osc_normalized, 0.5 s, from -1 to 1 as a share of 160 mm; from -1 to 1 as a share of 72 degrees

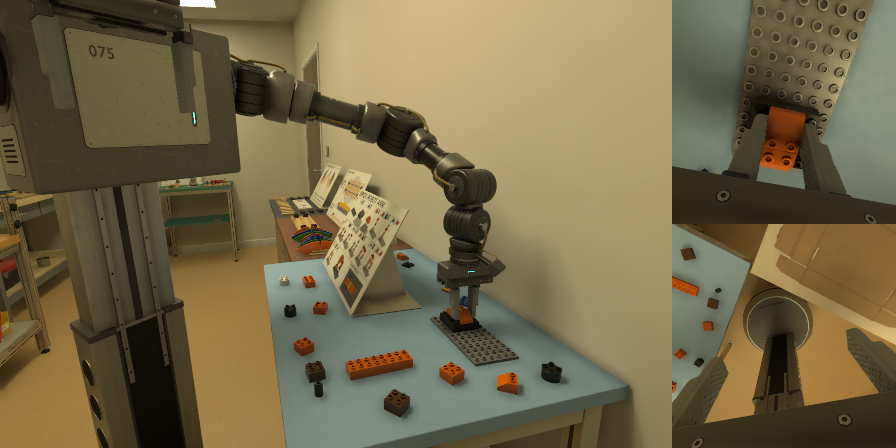R 362 -133 487, 0 0 -100, 0 -100 0, 110. L 531 445 46, 1 0 -100, -65 -76 -1, 31. Camera 768 -316 439, -60 77 -23, 79 61 -3

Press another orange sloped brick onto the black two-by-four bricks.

[0.000, 0.000, 0.000, 0.000, 0.000, 0.000, -1.00, 0.001, 0.000, 0.009, 0.000, 0.000, 0.000, 0.21]
